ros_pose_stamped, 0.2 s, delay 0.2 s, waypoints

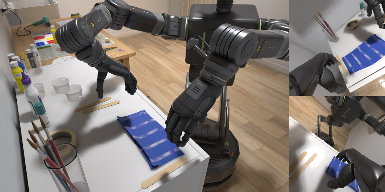R 545 -336 115, 7 -7 -99, -70 71 -10, 80, tips 15 0 124, 21 94 126, 4 94 125, -13 95 122, -27 94 107. L 663 -95 116, -7 7 -100, -70 71 10, 80, tips 15 1 124, 21 -94 125, 4 -95 125, -12 -95 122, -28 -96 107. Camera 1052 -94 482, -79 -22 -58, -25 97 -4
right_pose: {position: {x: 0.5446, y: -0.3356, z: 0.1151}, orientation: {x: -0.378, y: 0.925, z: -0.046, w: 0.019}}
right_gripper: {position: 0.0799}
right_thumb: {thumb_x: 0.0151, thumb_y: -0.0005, thumb_z: 0.1245}
right_index: {index_x: 0.0210, index_y: 0.0944, index_z: 0.1256}
right_middle: {middle_x: 0.0044, middle_y: 0.0945, middle_z: 0.1251}
right_ring: {ring_x: -0.0125, ring_y: 0.0948, ring_z: 0.1216}
right_little: {little_x: -0.0273, little_y: 0.0943, little_z: 0.1073}
left_pose: {position: {x: 0.6626, y: -0.0949, z: 0.1157}, orientation: {x: 0.378, y: -0.925, z: -0.045, w: 0.019}}
left_gripper: {position: 0.0799}
left_thumb: {thumb_x: 0.0146, thumb_y: 0.0005, thumb_z: 0.1241}
left_index: {index_x: 0.0213, index_y: -0.0941, index_z: 0.1253}
left_middle: {middle_x: 0.0041, middle_y: -0.0946, middle_z: 0.1251}
left_ring: {ring_x: -0.0124, ring_y: -0.0949, ring_z: 0.1216}
left_little: {little_x: -0.0276, little_y: -0.0958, little_z: 0.1067}

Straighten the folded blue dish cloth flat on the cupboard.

right_pose: {position: {x: 0.5312, y: -0.3299, z: 0.1259}, orientation: {x: -0.381, y: 0.924, z: -0.040, w: 0.017}}
right_gripper: {position: 0.0806}
right_thumb: {thumb_x: 0.0151, thumb_y: -0.0004, thumb_z: 0.1245}
right_index: {index_x: 0.0210, index_y: 0.0942, index_z: 0.1256}
right_middle: {middle_x: 0.0045, middle_y: 0.0945, middle_z: 0.1251}
right_ring: {ring_x: -0.0125, ring_y: 0.0953, ring_z: 0.1214}
right_little: {little_x: -0.0275, little_y: 0.0960, little_z: 0.1071}
left_pose: {position: {x: 0.6584, y: -0.0825, z: 0.1268}, orientation: {x: 0.377, y: -0.925, z: -0.049, w: 0.021}}
left_gripper: {position: 0.0804}
left_thumb: {thumb_x: 0.0147, thumb_y: 0.0008, thumb_z: 0.1242}
left_index: {index_x: 0.0211, index_y: -0.0944, index_z: 0.1253}
left_middle: {middle_x: 0.0041, middle_y: -0.0953, middle_z: 0.1251}
left_ring: {ring_x: -0.0129, ring_y: -0.0954, ring_z: 0.1211}
left_little: {little_x: -0.0284, little_y: -0.0951, little_z: 0.1071}
